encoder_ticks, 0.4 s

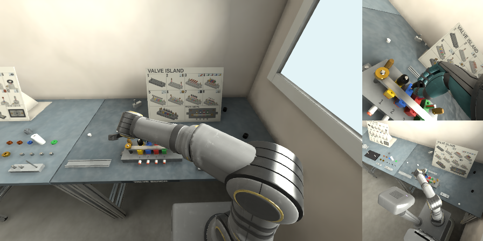R joints -17 4 37 104 -40 55 72, 384 296 105, 1 0 -100, 100 -1 1, 16, tips 13 25 105, 18 53 105, 4 54 105. Torso joints 425. Base. Camera 21 157 551, 72 -2 -69, -3 -100 0
1857,2098,2472,3235,1590,2673,2873,16,13,25,105,18,53,105,4,54,105,425,0,0,2048

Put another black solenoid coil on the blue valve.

1852,2112,2469,3263,1562,2647,2909,1,14,36,102,17,47,103,4,50,103,425,0,0,2048
